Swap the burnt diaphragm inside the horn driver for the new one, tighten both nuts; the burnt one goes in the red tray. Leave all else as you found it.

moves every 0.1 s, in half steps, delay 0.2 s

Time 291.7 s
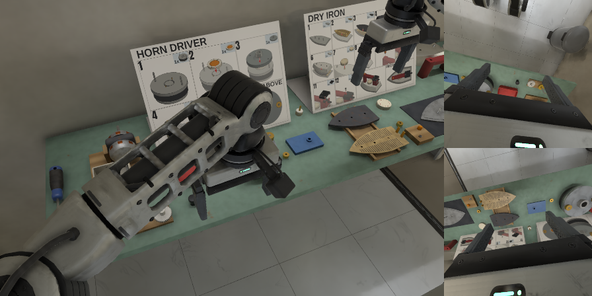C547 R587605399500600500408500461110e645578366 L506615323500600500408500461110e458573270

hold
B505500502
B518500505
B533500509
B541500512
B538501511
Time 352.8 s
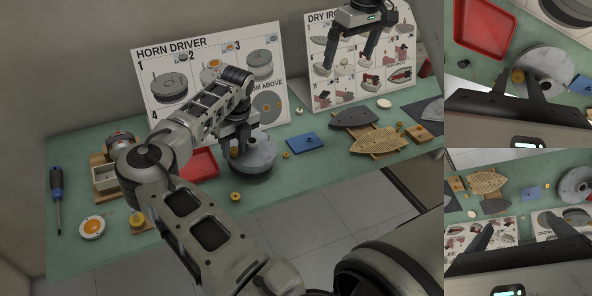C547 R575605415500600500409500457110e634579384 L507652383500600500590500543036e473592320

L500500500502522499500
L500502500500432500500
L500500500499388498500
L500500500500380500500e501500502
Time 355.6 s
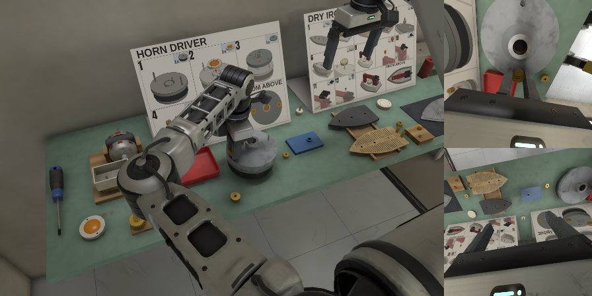C547 R575605415500600500409500457110e634579384 L507652383500600500543500410022e474597319

hold
hold
L500502500500552500514
L502502499500602500500
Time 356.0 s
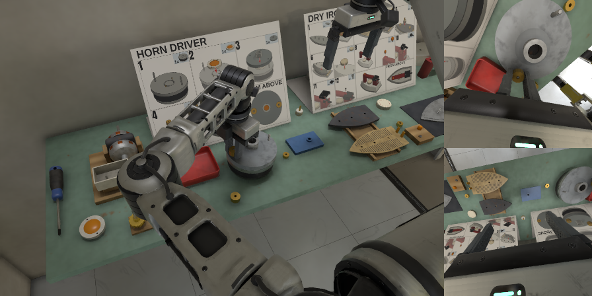C547 R575605415500600500409500457110e634579384 L507652383500600500570500428022e473597319

L500502500500622500500
L500500500500622500500e499492498
L500498500500620500500
L500498500500620500500
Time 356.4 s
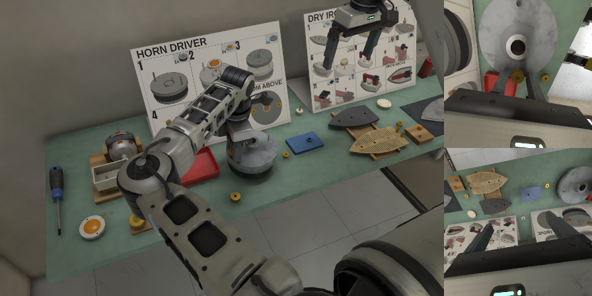C547 R575605415500600500410500457110e634579384 L507652383500600500518500402036e473597319

L500502500500622500500e500492503
L500500500500622500500
L500498500500622500500
L500498500500622500500
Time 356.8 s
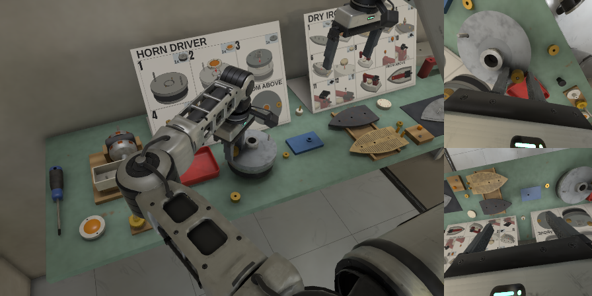C547 R575605415500600500409500458110e634578384 L507652383500600500435500424036e473595319

L500500500498622501500e502492503
L500502500498620501500
L501500502500620500500
L500500500500622500500
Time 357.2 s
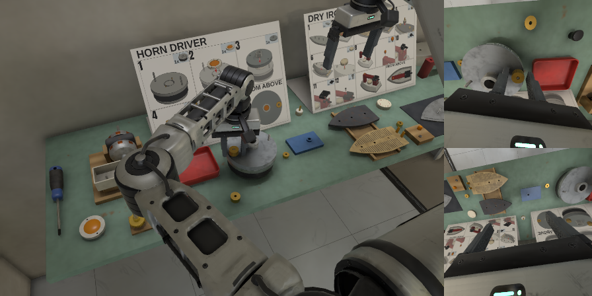C547 R575605415500600500409500457110e634578384 L507652383500600500400500493036e473594319

L498500501500622500500e500494500
L498500501500622500500
L500500500500622500500
L502502499500606500476e500492503
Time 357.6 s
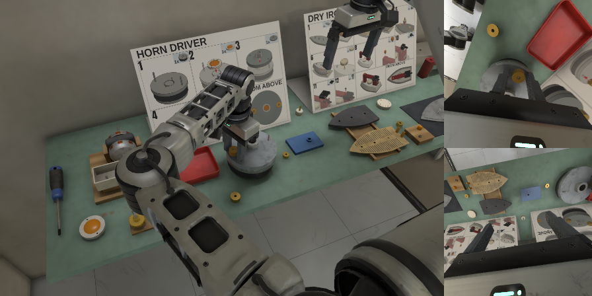C547 R575605415500600500410500457110e634578384 L508652383500600500432500573036e473594320

L500500500500522500500
L498498501500432500500
L500498500500386500500
L500498500500378500500
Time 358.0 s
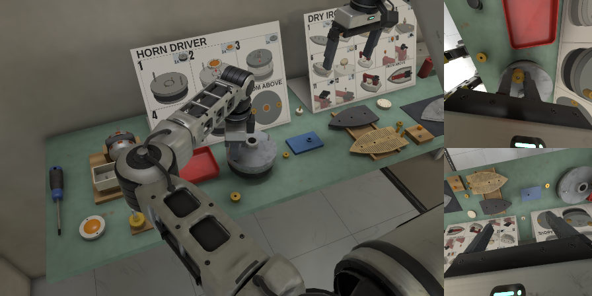C547 R575605415500600500409500457110e634579384 L508652383500600500497500600022e473592320

L500498500500378500500e500500500
L500496500500378500500
L500496500500378500500
L500496500500378500500
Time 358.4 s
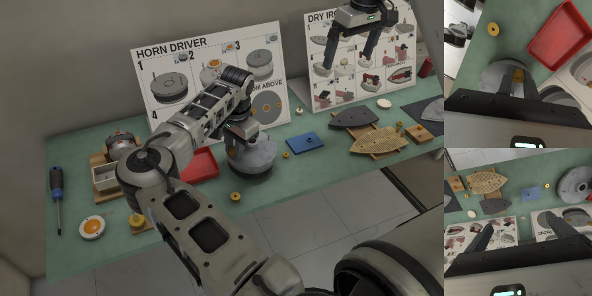C547 R575605415500600500410500457110e634579384 L508652383500600500422500563022e473594320

L502496499500378500500e500500500
L502496499500378500500
L502496499500380500500
L502496499500380500500e500502500
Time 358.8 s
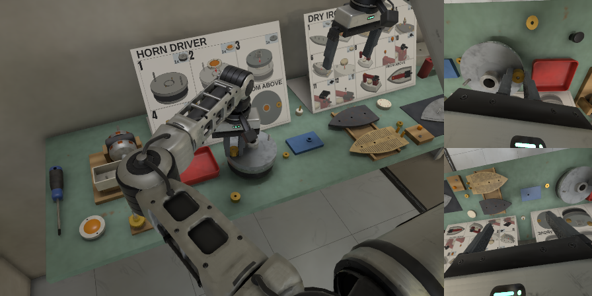C547 R575605415500600500410500457110e634579384 L507652383500600500402500478022e473595320

L502496499500378500500
L502496499500378500500
L502498499500378500500e500500500
L500500500500378500500
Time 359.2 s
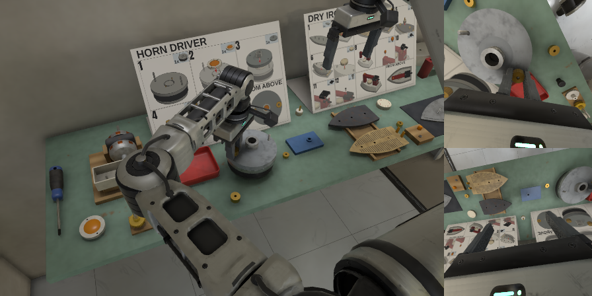C547 R575605415500600500409500457110e634579384 L507652383500600500456500410022e473596319

L502500499500378500500
L500500500500388500500
L502498499500430500500
L500494500500472500500
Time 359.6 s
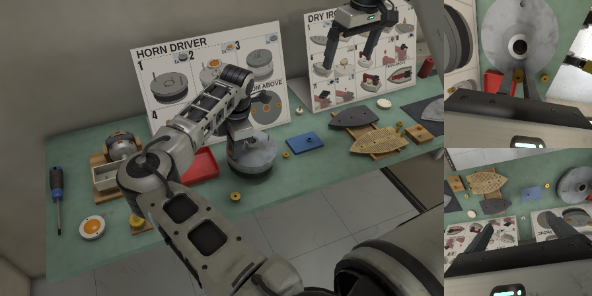C547 R575605415500600500410500457110e634579384 L507651383500600500543500410022e473597319

hold
hold
hold
L500486500
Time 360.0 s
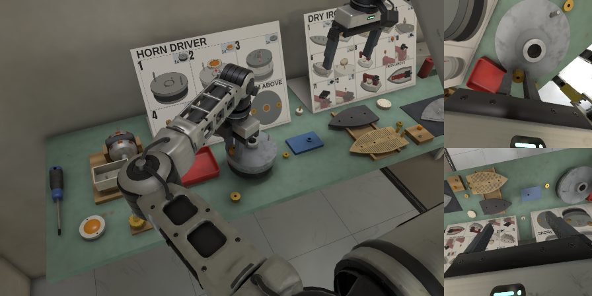C547 R575605415500600500410500457110e634579384 L507651383500600500570500428022e474597319

L500470500
L500458500
L498456497500506500500
L488462481500540500500e481478484
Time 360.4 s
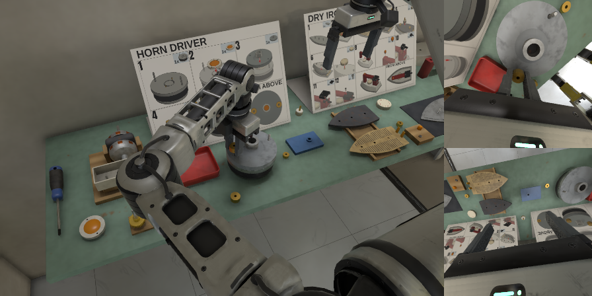C547 R575605415500600500409500457110e634579384 L507648383500600500569500428022e473596319

L477472462500576500500e467478473
L469486453499596498500
L468496454497602500500
L472502456498606501500
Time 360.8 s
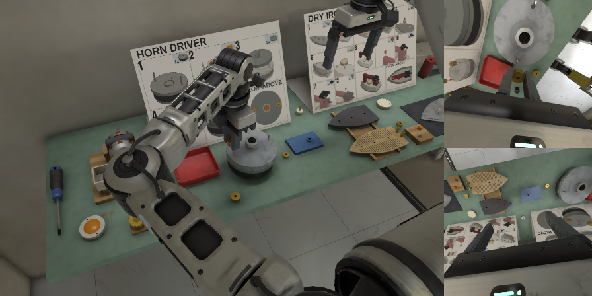C547 R575605415500600500409500457110e634578384 L505640379500600501546501411022e469591316

L475508456500606500500
L477518462500606500500e473500465
L480528470500606500500
L487538480498606501500
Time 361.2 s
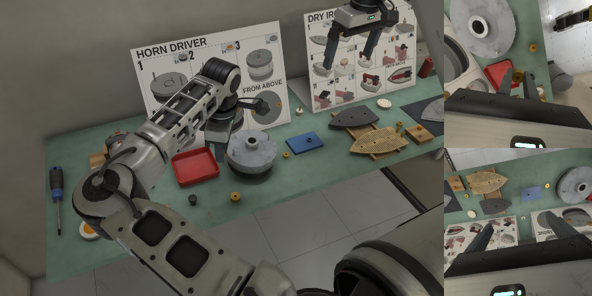C547 R575605415500600500410500457110e634579384 L499640370500600500471500404022e462592308

L492546486497606500500
L495552494500606500500
L499558498500604500500e500518493
L500564500500594500500e503518498
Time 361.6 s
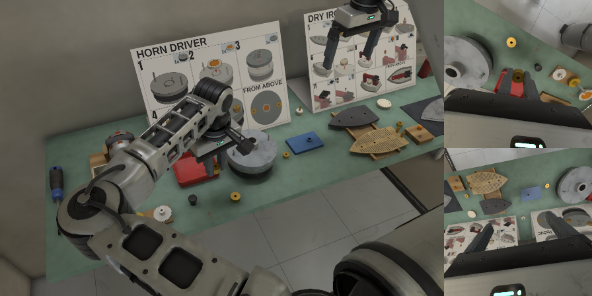C547 R575605415500600500409500457110e634579384 L496648365500600499412500452022e459595303

L501568502500580500500e506522501
L500564500500548500500e506524501
L500548500e503520498
L500526500e502510499
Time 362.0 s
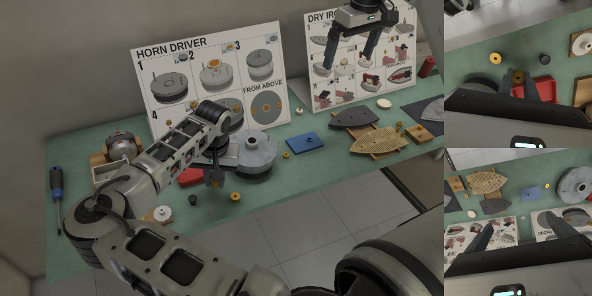C547 R575605415500600500410500457110e634579384 L496661364500600499402500519022e459599302

L500512500500500500518
hold
hold
hold
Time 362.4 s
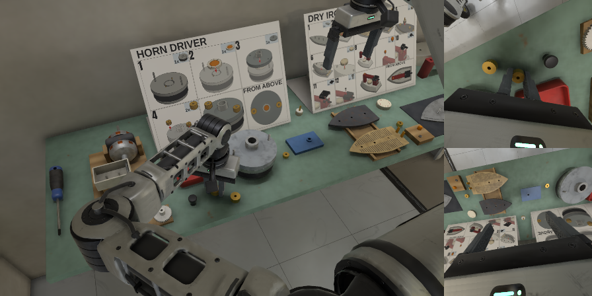C547 R575605415500600500409500457110e634579384 L495668364500600500404500527034e460602302

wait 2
R474514489500500500460e488494501 L500470500500502500532
R449532479500500500460e478484501 L499436498
R427544467500500500460e470476500 L496412498
R418550461500500500482e454486502 L493404498
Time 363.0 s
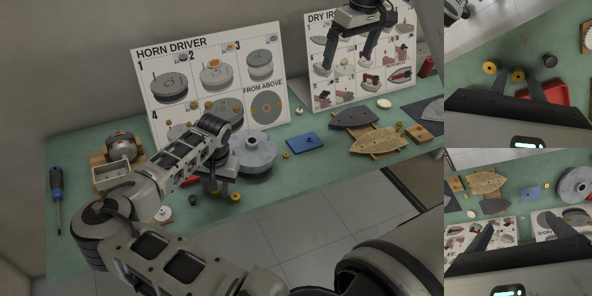C547 R573606414500600500409500457095e633578384 L496666364500600499404500527045e460601302

R413554461e442504503 L486416495
R410556460 L481438492
R410554460 L487468492500502500500
R410556458
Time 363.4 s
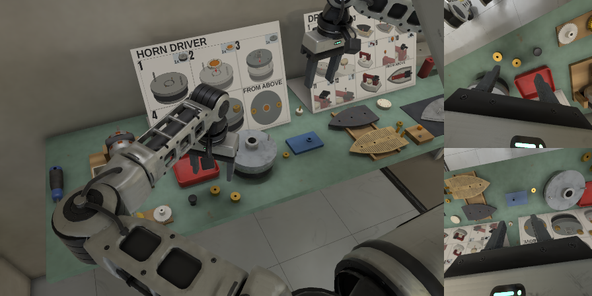C547 R556616406500600500410500457052e623576384 L494647364500600500404500527072e458592301

R411556459
R410556460
R413554461
R419554463
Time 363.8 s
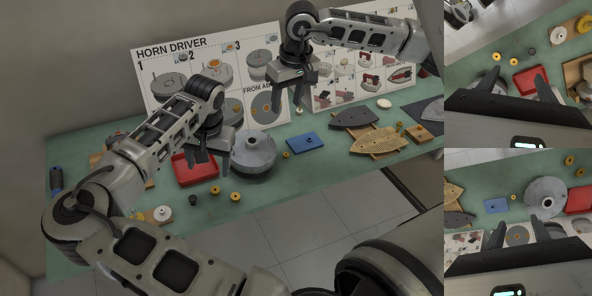C547 R537628398501600499410500457052e607581383 L492643363500600500404500528072e457591300

R444554475
R469550486
R489532496
hold
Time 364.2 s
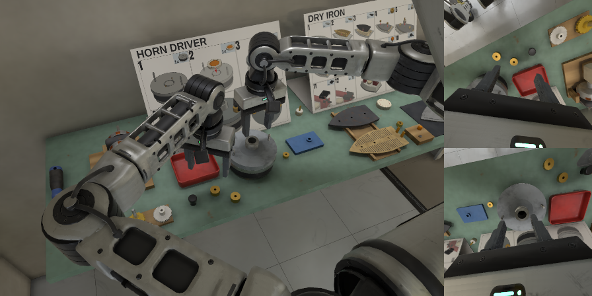C547 R521639391501600499410500457052e592586379 L492643363500600500404500528072e457591300

R500500500
R500500500
R500502500
R501516502
R501532502
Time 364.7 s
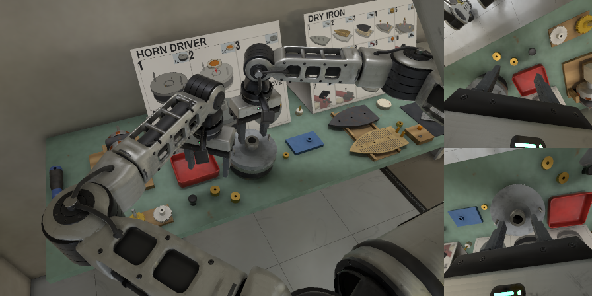C547 R519644390500600500410500457052e590588378 L492643363500600500404500528072e457591300

R501536502
R502530499
R502518499
R500508500
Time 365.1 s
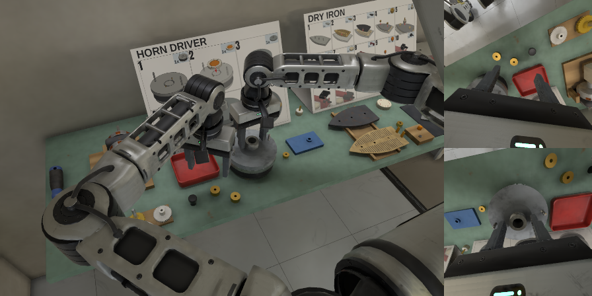C547 R519649390500600500410500457052e590591378 L492643363500600500404500528072e457591300

hold
hold
R500500500500500500460
R500500500500500500460
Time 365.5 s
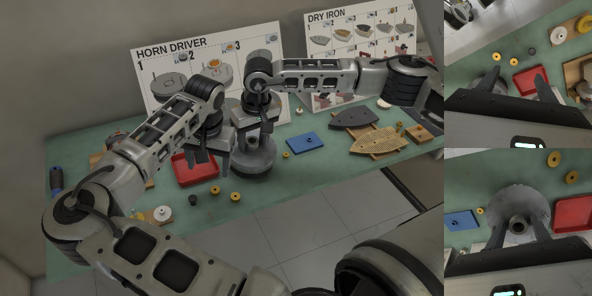C547 R519652390500600500410500457052e590592378 L492643363500600500404500528072e457591300

R500500500500500500460
R500504500500500500490
R500504500500500500490
R500504500500500500490
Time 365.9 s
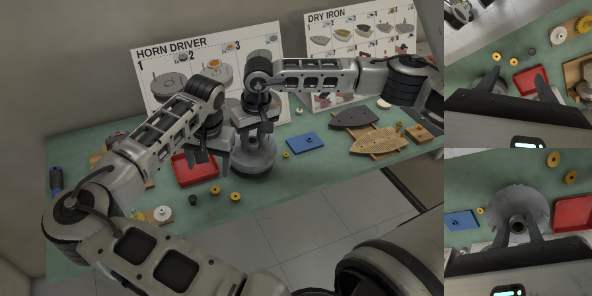C547 R519652390500600500410500457034e590592378 L492643363500600500404500528072e457591300

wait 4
R500484500
R500462500
R500438500
R505428504
R523440518
R547462535 L502500503
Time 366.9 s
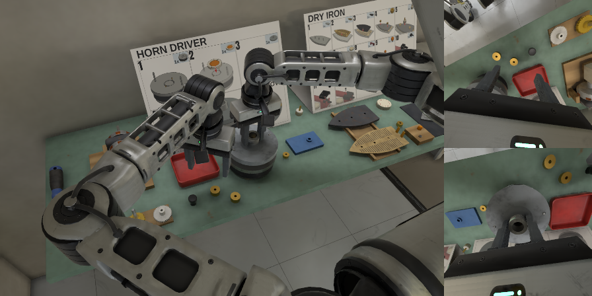C547 R519645390500600500410500457034e591589378 L492643363500600500404500528072e457591300

R570484553 L516500515
R584494565 L533500533
R589500568 L550500550
R591502567 L560500560500498500500
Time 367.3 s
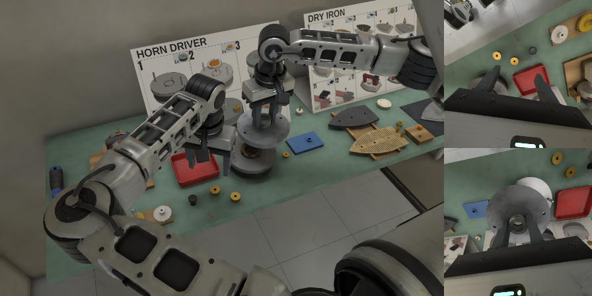C547 R528636396500600500410500457034e599584382 L493643364500600500404500528072e458591301

R589502565 L564500565
R585502563 L564498565
R570502553 L564498562
R553500540 L559500558
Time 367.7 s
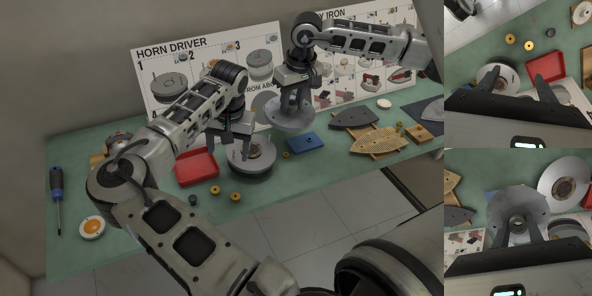C547 R548637411500600500410500457034e615585385 L505643376500600499404500527072e468591315

R528498521 L547508545e553498537
L530514530e535498523
L512514513
L504506505
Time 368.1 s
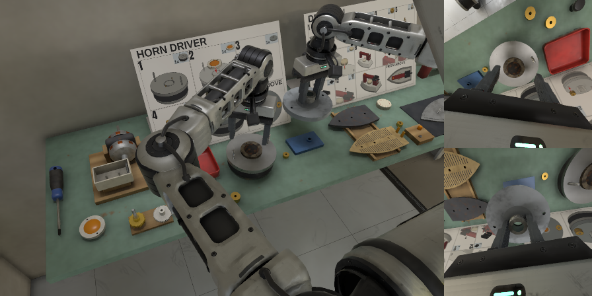C547 R559637420500600499410500457034e623585385 L518644388500600499404500527072e481591326

hold
hold
L500524497500500500497
L499548496
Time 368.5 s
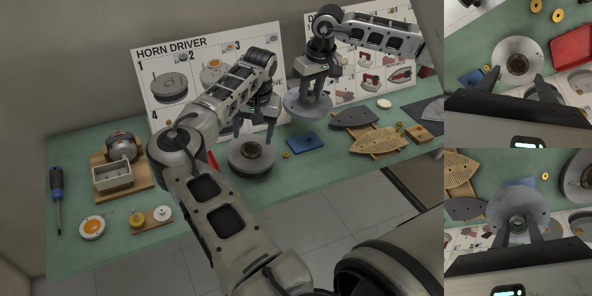C547 R559637420500600500410500457034e623585385 L519646390500600499404500527072e484591327

L499554496
L500542497
L502526499
hold
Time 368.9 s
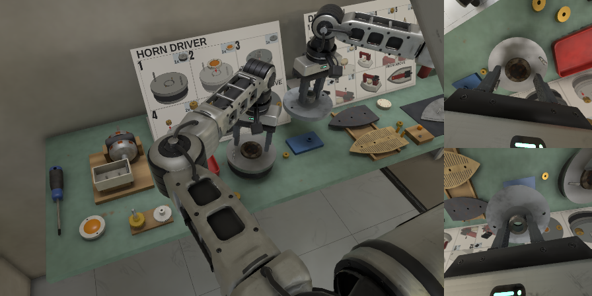C547 R559637420500600500410500457034e623586385 L519653389500600499404500527069e484595327

L500502500
L500500500500502500482
hold
hold
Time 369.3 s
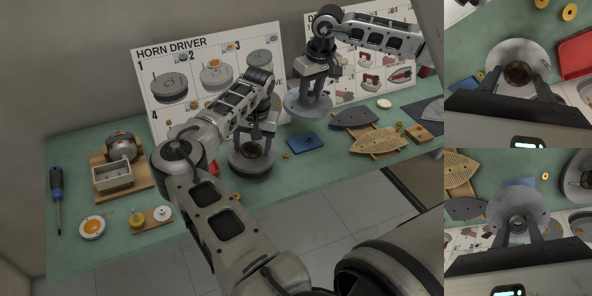C547 R559637420500600500410500457034e623586385 L520656389500600500404500527069e484597327

hold
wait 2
L500488500
L500474500
L500460500
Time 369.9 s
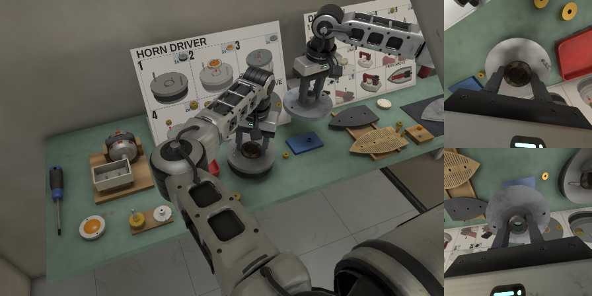C547 R559637420500600500410500457034e623586385 L520657389500600500404500528055e484597327

L497452500
L479446496500502500500
L454446492500506500500
L422464486500510500500e455478471
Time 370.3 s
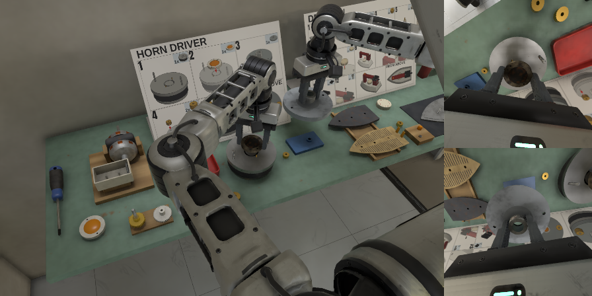C547 R559637420500600500410500457034e623586385 L519649389500600500404500528055e483594327

R500498500 L400486483500514500500e446486458
L388498482500516500500e447494457
L391506482500514500500e455500461
L402530484498514501500e466512465
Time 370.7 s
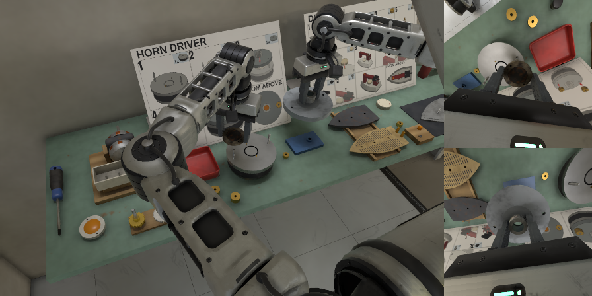C547 R559637420500600500410500457034e623585385 L507641387500600500406500534055e474589321

L422554486498512501500e477520472
L454566492500508500500
L482558499501504502500
L496534501501502502500
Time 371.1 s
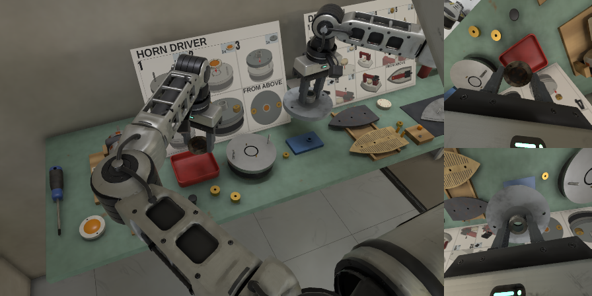C547 R559637420500600500410500457034e623585385 L485645384500600499410500544055e467591314

L500512500
hold
hold
L501524502
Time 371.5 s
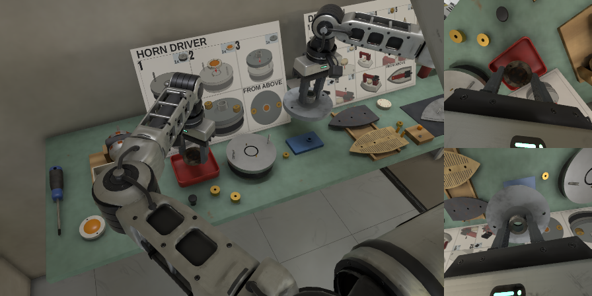C547 R559637420500600500410500457034e623586385 L481656383500600500411500547055e467595313

L501546504
L502552503
L501540502
L502524499
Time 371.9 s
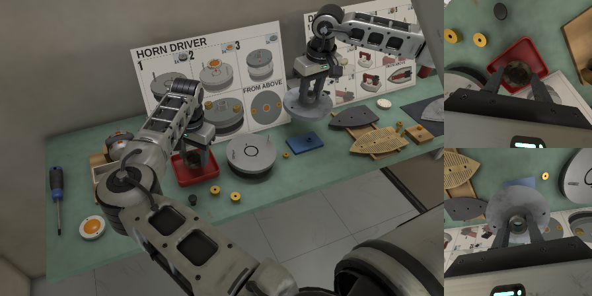C547 R559637420500600500410500457034e623586385 L481660384500600500411500547055e468598313

L500510500500500500515
L500502500500500500509
hold
hold
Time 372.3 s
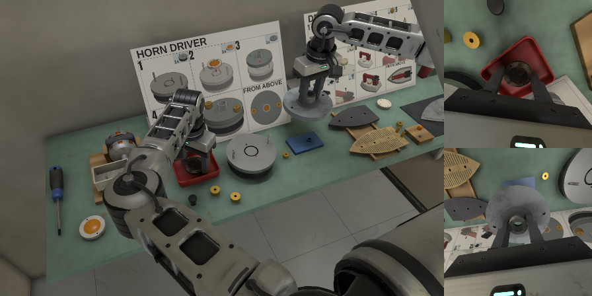C547 R559637420500600500410500457034e623586385 L481666384500600500411500546061e469601314

hold
L500500500
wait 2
L500488500
L500472500
L500460500
L500452500500500500512
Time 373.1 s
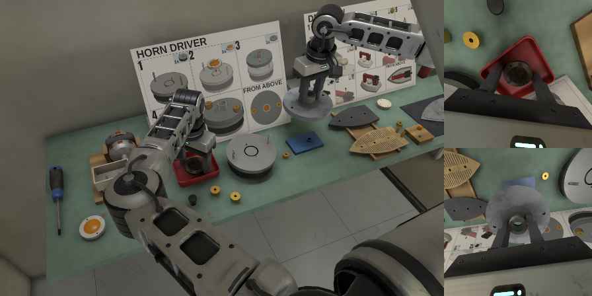C547 R559637420500600500410500457034e623586385 L481666384500600500411500546064e469600314

L499440498500502500500
L492430493500504500500
L466442475500504500500e474466475
L439462456500506500500
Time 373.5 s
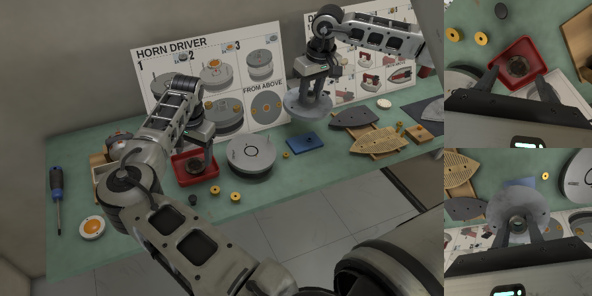C547 R559637420500600500410500457034e623586385 L481655384500600500412500547076e467596313

L424484442500506500500
L420496437499508498500
L417500437499508498500
L416500435500508500500
